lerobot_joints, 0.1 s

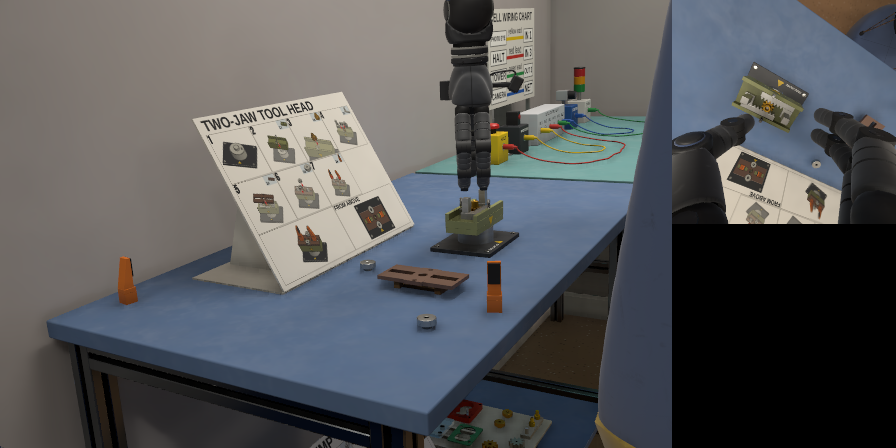R joints 121 39 -121 106 -74 19 13, 758 -252 997, 0 0 -100, -77 64 0, 78, tips 0 -51 177, 15 49 178, -15 49 179. Torso joints 631. Camera -172 577 1233, 83 -50 -25, -53 -85 -7
{"j1.pos": 121.0, "j2.pos": 38.9, "j3.pos": -121.1, "j4.pos": 105.8, "j5.pos": -73.5, "j6.pos": 19.4, "j7.pos": 12.8, "grip.pos": 51, "thumb_x.pos": 0.0, "thumb_y.pos": -51.1, "thumb_z.pos": 176.8, "index_x.pos": 15.2, "index_y.pos": 48.9, "index_z.pos": 178.5, "middle_x.pos": -15.2, "middle_y.pos": 49.0, "middle_z.pos": 178.6, "t1.pos": 631.2}

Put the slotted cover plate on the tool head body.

{"j1.pos": 120.2, "j2.pos": 36.9, "j3.pos": -119.3, "j4.pos": 108.6, "j5.pos": -73.1, "j6.pos": 19.1, "j7.pos": 23.9, "grip.pos": 53, "thumb_x.pos": 0.0, "thumb_y.pos": -52.5, "thumb_z.pos": 176.2, "index_x.pos": 15.2, "index_y.pos": 49.5, "index_z.pos": 178.4, "middle_x.pos": -15.2, "middle_y.pos": 49.7, "middle_z.pos": 178.5, "t1.pos": 631.8}
